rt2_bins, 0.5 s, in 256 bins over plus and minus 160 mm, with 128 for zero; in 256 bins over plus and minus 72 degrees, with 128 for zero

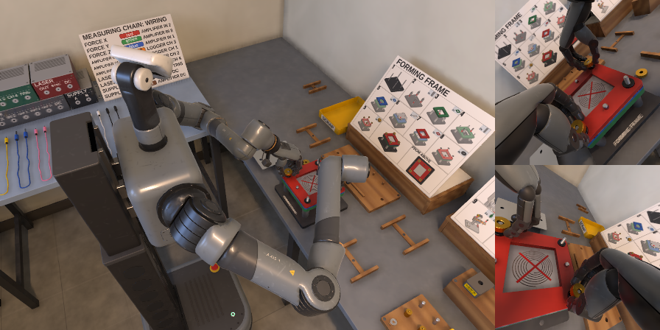R 578 -92 117, 0 0 -100, 59 80 0, 20, tips 17 30 123, 25 65 124, 6 68 125, -14 64 121. L 451 22 119, 1 1 -100, -99 15 -1, 22, tips 17 -27 124, 25 -64 125, 6 -67 125, -14 -62 121. Base. Camera 37 -649 1014, 25 63 -74, 92 -40 -3

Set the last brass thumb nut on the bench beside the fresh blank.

0 128 128 131 128 128 133 243 128 129 128 128 128 128 128 127 127 128 127 128 128 128 131 128 128 132 243 128 123 127 128 131 128 128 130 128 128 128 128 128 128 128
